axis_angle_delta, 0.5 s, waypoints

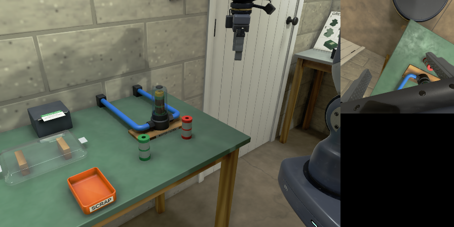R 170 -412 1076, -1 0 -100, 34 94 0, 110. Base. Camera 555 407 1305, -17 -87 -47, -98 19 -1

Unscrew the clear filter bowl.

position: 19.0 -1.2 -4.4; rotation: 0.00 -0.01 -1.00 35.0
